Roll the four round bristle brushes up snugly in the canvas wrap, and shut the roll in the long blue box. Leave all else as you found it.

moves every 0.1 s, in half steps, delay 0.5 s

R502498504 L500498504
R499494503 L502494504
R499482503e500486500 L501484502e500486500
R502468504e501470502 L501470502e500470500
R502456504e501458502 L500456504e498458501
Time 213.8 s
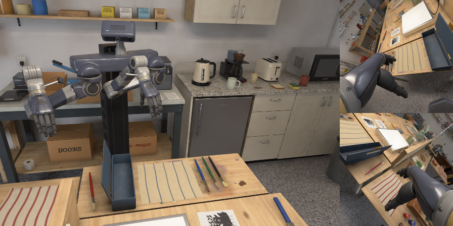C526 R379631477500600500556500417096t515488623i521606624m504606625r487607622l472604602e333638536 L479626520500600500444500583096t515512623i521394624m504394625r487393622l472396602e425625582

R500448504e499452498 L501448506e500452500
R500444504e500450496 L500446504e501450497
R502448504e501454497 L501450502e501454497
R501454502e500456500 L501454502e502456499
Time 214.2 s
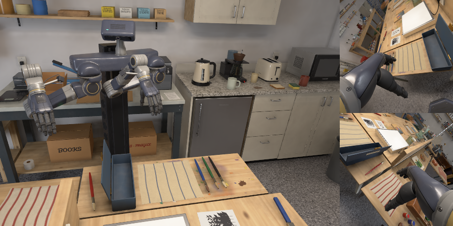C526 R378628477500600500556500417096t515488623i521606624m504606625r487607622l472604602e333637536 L479624519500600500444500583096t515512623i521394624m504394625r487393622l472396602e425624582

R501456502e500458500 L502456504e500458500
R500458504e500460500 L500458504e500458500
R500460504e501464502 L500460504e498462501
R500460504e499462503 L499462503e499462503
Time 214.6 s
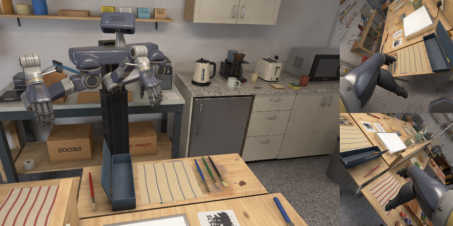C526 R379616477500600500556500417096t515488623i521606624m504606625r487607622l472604602e333624536 L479611520500600500444500583096t515512623i521394624m504394625r487393622l472396602e425611582

R502466504e500466504 L501466502e499466503
R502478504e500478504 L502478504e499476503
hold
hold
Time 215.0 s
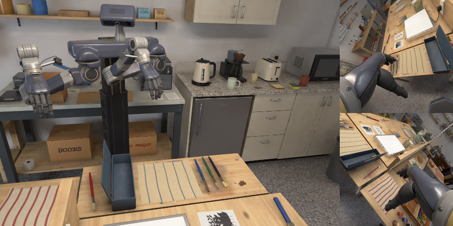C526 R378607477500600500556500417096t515488623i521606624m504606625r487607622l472604602e333615536 L479602520500600500444500583096t515512623i521394624m504394625r487393622l472396602e425602582

hold
hold
hold
hold
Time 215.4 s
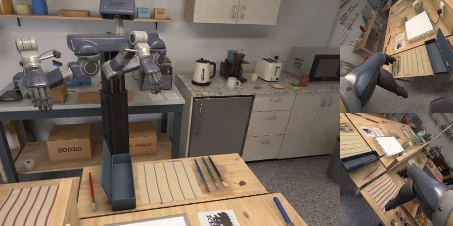C526 R379602477500600500556500417096t515488623i521606624m504606625r487607622l472604602e333610537 L479597520500600500444500583096t515512623i521394624m504394625r487393622l472396602e425596582

L504496503
L509492500496498500500
L515488499493496499500e509508491
L523484497490496498500e518514482
L530482493489494497500e524516476
L535478493486494496500e527518474
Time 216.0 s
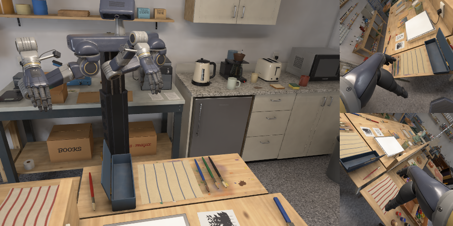C526 R379602477500600500556500417096t515488623i521606624m504606625r487607622l472604602e333610536 L479597520500600500444500583096t515512623i521394624m504394625r487393622l472396602e425596582

L539470493484492495500e535518468
L544466493481492494500e540520465
L548464493480492492500e547522464
L552462495479492491500e554526465
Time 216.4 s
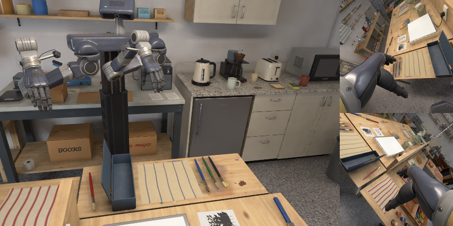C526 R379602477500600500556500417096t515488623i521606624m504606625r487607622l472604602e333610537 L483595518501600495442505581096t515512623i521394624m504394625r487393622l472396602e428598579

L554460496478494489500e560528464
L554458499477494487500e565530466
L552458500478494484500e574530468
L550460501482498482500e580534471
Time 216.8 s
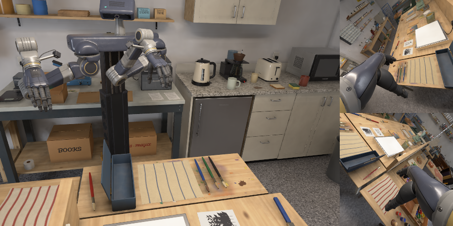C526 R379602477500600500556500417096t515488623i521606624m504606625r487607622l472604602e333610536 L492588515506598483438517576096t515512623i521394624m504394625r487393622l472396602e436603571

L547464503483500480500e587532477
L542470503484500479500e595538484
L538478503488502477500e602538492
L533486503492506477500e604538500
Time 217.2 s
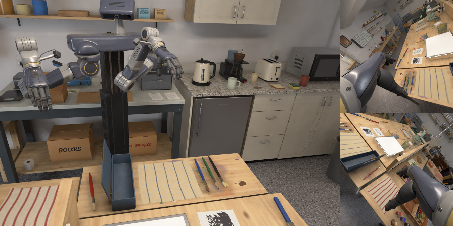C526 R379602477500600500556500417096t515488623i521606624m504606625r487607622l472604602e333610536 L504579513516593468436535569096t515512623i521394624m504394625r487393622l472396602e451609564

L528494501497508477500e601534508
L525502500500510478500e601530515
L522508500501514481500e602526523
L520510496504518482500e603518527
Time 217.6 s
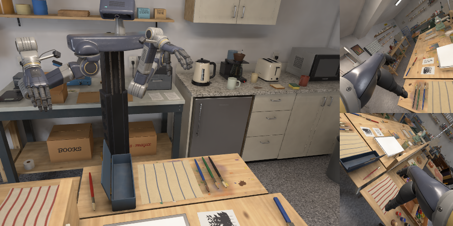C526 R379602477500600500556500417096t515488623i521606624m504606625r487607622l472604602e333610537 L513572512529586458442550564096t515512623i521394624m504394625r487393622l472396602e466615560

L522508495505520484500e600508531
L522504495505524488500e600498535
L521500498504526491500e601490542
L521498505505526493500e597482546
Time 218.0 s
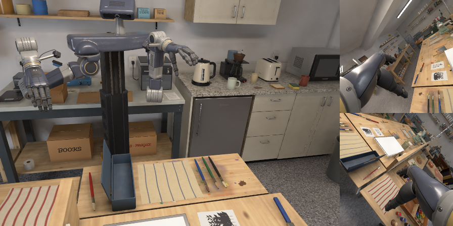C526 R379602477500600500556500417096t515488623i521606624m504606625r487607622l472604602e333610537 L520571511542578453458562566096t515512623i521394624m504394625r487393622l472396602e494623563

L521500509508526494500e592478551
L521506514510524497500e590474559
L520514521512524501500e583474567
L519520528514522504500e575476574
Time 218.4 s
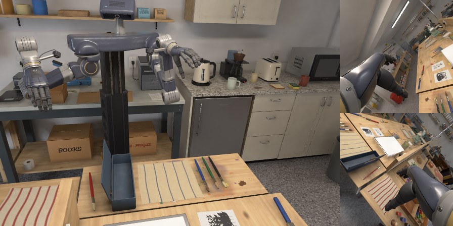C526 R379602477500600500556500417096t515488623i521606624m504606625r487607622l472604602e333610537 L524573509543575451474563573096t515512623i521394624m504394625r487393622l472396602e511624568

L520528534517520507500e569476579
L521536541520518508500e559478582
L524546546523516508500e551480588
L526552550524514508500e544482592
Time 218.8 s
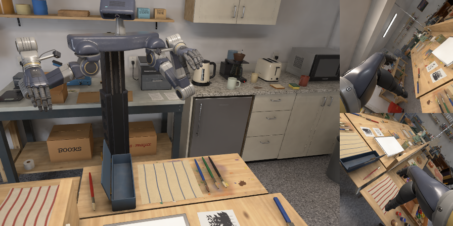C526 R379602477500600500556500417096t515488623i521606624m504606625r487607622l472604602e333610537 L529575511537577448493558581096t515512623i521394624m504394625r487393622l472396602e536619583

L529560555526512507500e532488591
L530564557526510507500e523490587
L529568559526510507500e516490586
R499498503 L528568562526510507500e510494587
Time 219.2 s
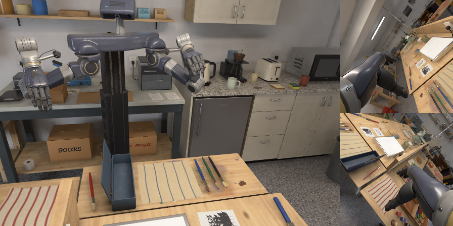C526 R379602477500600500556500417096t515488623i521606624m504606625r487607622l472604602e333610537 L533583518526585455503546589096t515512623i521394624m504394625r487393622l472396602e549614601

L525566561523508506500e503494580
L523564560522508507500e497496572
L519558558518508509500e493498569
L515550555516506509500e491498561
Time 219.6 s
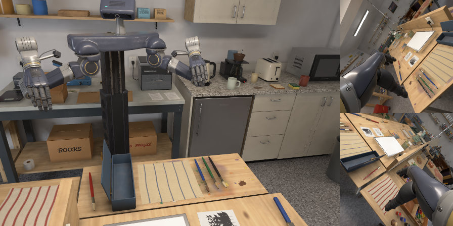C526 R379602477500600500556500417096t515488623i521606624m504606625r487607622l472604602e333610537 L539597530519594471509528596096t515512623i521394624m504394625r487393622l472396602e555611621

L512546553515504510500e490496550
L508540545512504510500e490498546
L505532540509504509500e489498540
L503526537506504508500e489498531
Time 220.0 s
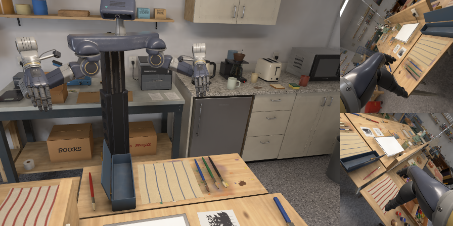C526 R379602477500600500556500417096t515488623i521606624m504606625r487607622l472604602e333610537 L544610542514598485514513598096t515512623i521394624m504394625r487393622l472396602e555611634

L502522530505502506500e491500525
L500516522505500504500e494498519
L499510516503500505500e496496514
L499504512e497496508
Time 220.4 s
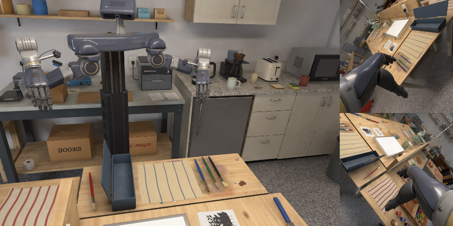C526 R379602477500600500556500417096t515488623i521606624m504606625r487607622l472604602e333610537 L546620553506600495517504598096t515512623i521394624m504394625r487393622l472396602e553611647

hold
L499500503
hold
hold
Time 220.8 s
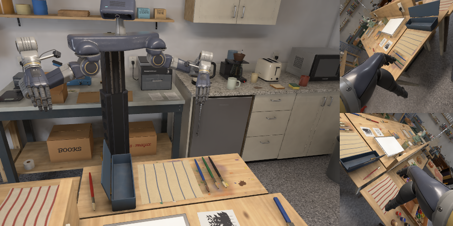C526 R379602478500600500556500417096t515488623i521606624m504606625r487607622l472604602e333610537 L547626560501600499519500598096t515512623i521394624m504394625r487393622l472396602e550611653

hold
hold
hold
L500498504
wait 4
Li498500500m500512501r500507501l500501501
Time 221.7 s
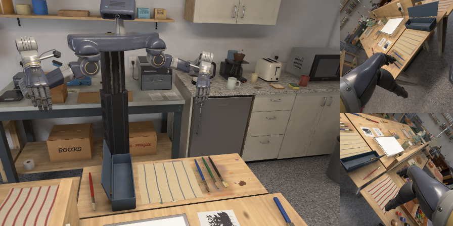C526 R379602477500600500556500417096t515488623i521606624m504606625r487607622l472604602e333610537 L547626561500600500519500598096t515512623i521394624m504394625r487393622l472396602e550610654

Li496500500m500543488r500533498l502518507
Li495500500m501559464r502562474l505549500
Lm502546454r502556453l507563474
Li498500500m502521464r503533451l505545455
Lm501505484r502508471l503517458
Lm501502493l500501479
